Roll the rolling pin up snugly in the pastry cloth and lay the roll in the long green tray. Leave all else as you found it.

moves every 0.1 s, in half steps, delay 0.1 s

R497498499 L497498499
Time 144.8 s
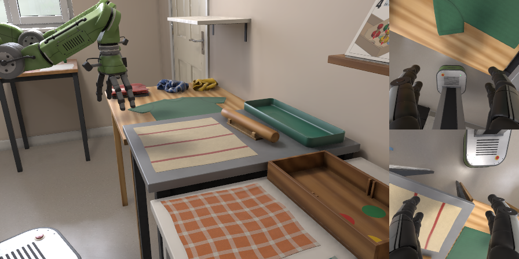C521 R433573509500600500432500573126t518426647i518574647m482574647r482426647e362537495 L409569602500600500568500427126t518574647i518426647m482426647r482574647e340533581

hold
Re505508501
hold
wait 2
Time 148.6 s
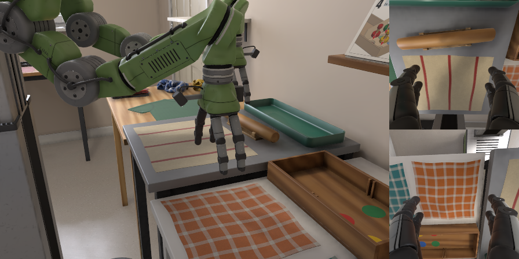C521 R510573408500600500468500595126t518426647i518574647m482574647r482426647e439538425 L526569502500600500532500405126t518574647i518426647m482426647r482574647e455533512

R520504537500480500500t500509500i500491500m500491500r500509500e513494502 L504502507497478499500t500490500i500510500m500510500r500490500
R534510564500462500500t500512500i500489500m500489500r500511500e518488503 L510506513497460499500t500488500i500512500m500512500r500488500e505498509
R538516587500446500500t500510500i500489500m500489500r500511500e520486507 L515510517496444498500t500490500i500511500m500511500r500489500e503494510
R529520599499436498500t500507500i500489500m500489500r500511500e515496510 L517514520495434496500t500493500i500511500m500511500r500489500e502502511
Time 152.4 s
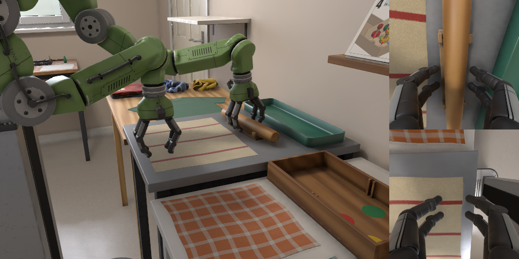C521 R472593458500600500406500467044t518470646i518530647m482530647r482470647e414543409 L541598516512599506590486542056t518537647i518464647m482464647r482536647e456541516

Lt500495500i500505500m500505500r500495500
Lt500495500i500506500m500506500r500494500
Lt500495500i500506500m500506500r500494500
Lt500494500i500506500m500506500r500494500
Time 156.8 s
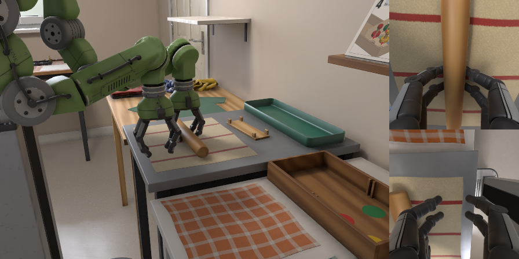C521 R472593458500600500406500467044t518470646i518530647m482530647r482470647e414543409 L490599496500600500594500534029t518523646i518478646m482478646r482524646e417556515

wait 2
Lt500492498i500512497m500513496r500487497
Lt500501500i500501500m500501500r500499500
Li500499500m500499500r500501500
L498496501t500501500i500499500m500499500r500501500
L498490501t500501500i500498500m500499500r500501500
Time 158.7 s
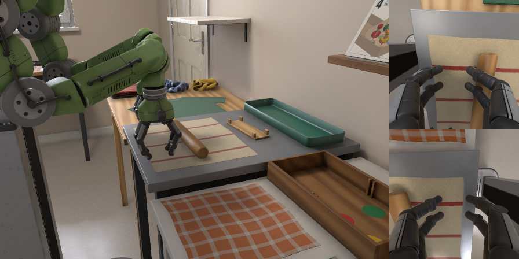C521 R472595458500600500406500467044t518470646i518530647m482530647r482470647e414544410 L460593514501600500594499534044t518530646i518470647m482470646r482530647e389553521

R502522499 L461534509
R502524499 L482530506
R502524499 L492528502
R500516500 L500518500
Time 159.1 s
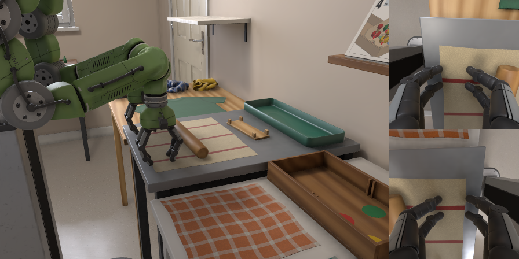C521 R473600458500600501406500467044t518470646i518530647m482530647r482470647e413545410 L454600516500600500594500534044t518530646i518470647m482470646r482530647e379554521

hold
hold
hold
R502506499t500505500i500495500m500495500r500505500 L503504501t500496500i500504500m500504500r500495500
R503502501 L503502501
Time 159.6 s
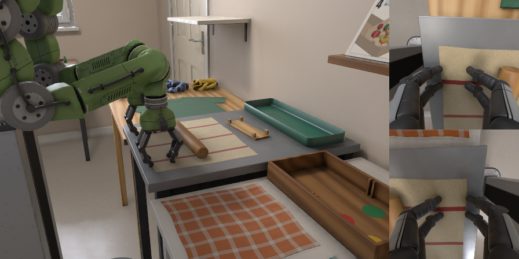C521 R473601458500600501406500467044t518470646i518530646m482530647r482470646e413546410 L454601516501600500594499534044t518530646i518470646m482470646r482530646e378554521

R505502501t500505500 L505500501t500496500m500504500
R507502503t500505500i500495500m500495500r500505500 L505500501t500496500i500504500m500504500r500495500
R505502501t500505500i500495500m500495500r500505500 L507500503t500496500i500504500m500504500
R505502501t500505500m500495500r500504500 L507500503t500496500i500504500m500504500r500496500
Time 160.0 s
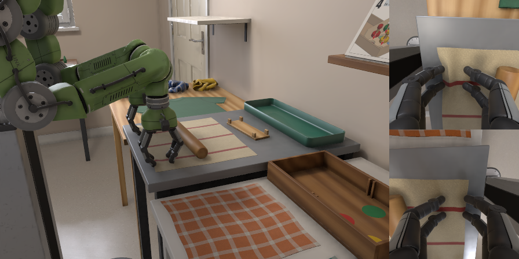C521 R474601458500600501406500467033t518477646i518526646m482524647r482476646e414546411 L455601516500600500594500534034t518524646i518475646m482475646r482525646e379554521

R505502501t500505500i500495500m500495500r500504500 L505500501t500496500i500504500m500504500r500496500
R505502501t500505500i500495500m500495500r500504500 L505500501t500496500i500504500m500504500r500496500
R507502500t500505500i500495500m500495500r500504500 L507500503t500496500i500504500m500504500r500496500
R507502500t500505500i500495500m500495500r500504500 L507500503t500496500i500504500m500504500r500496500
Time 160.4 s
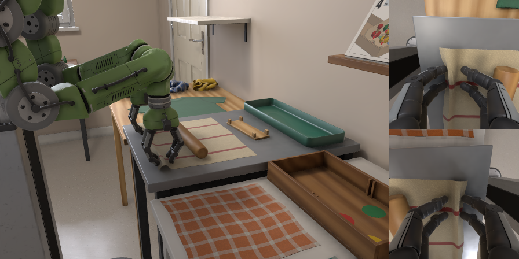C521 R475601459500600501406500467022t518483646i518521646m482518647r482481646e415546411 L456601516500600500594500534024t518519646i518479646m482480646r482520646e381555521

R505502501t500504500i500495500m500495500r500504500 L507500503t500496500i500504500m500504500r500496500
R505502501t500504500i500495500m500495500r500504500 L505500501t500496500i500504500m500504500r500496500
R505502501t500504500i500495500m500495500r500504500 L507500500t500496500i500504500m500504500r500496500
R505502501t500504500i500495500m500495500r500504500 L507500500t500496500i500504500m500504500
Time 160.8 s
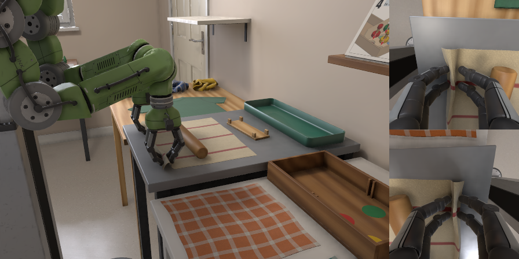C521 R477601459500600501406500467011t518488646i518515647m482513647r482486646e416547412 L457601517500600500594500534014t518514646i518484646m482484646r482515646e382555520

R505502501t500504500i500495500m500495500r500504500 L507500503t500496500i500504500m500504500r500496500
R505502501t500504500i500495500m500495500r500504500 L505500504t500496500i500504500m500504500
Rt500504500i500495500m500495500r500504500 L504500502t500496500i500504500m500504500r500496500
Rt500504500i500495500m500494500r500504500 Lt500496500i500504500m500504500
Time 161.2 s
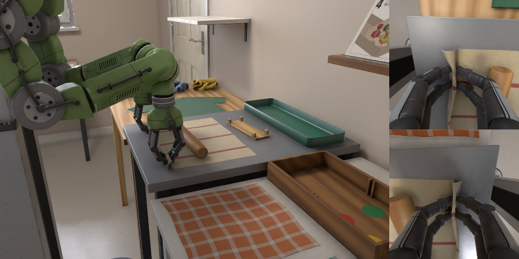C521 R478601459500600501406500467001t518493646i518510647m482507647r482490646e416547413 L458601518500600500594500534004t518509646i518489646m482489646r482511646e383555520

R500502500t500505500i500494500m500494500r500505500 Lt500496500i500504500m500504500r500496500
Rt500506500i500493499m500493499 Lt500496500i500504500m500504500
Rt500502499i500497499r500507499 Lt500495500i500505500m500505500r500496501
Rr500508499 Lt500495500i500506500m500505500
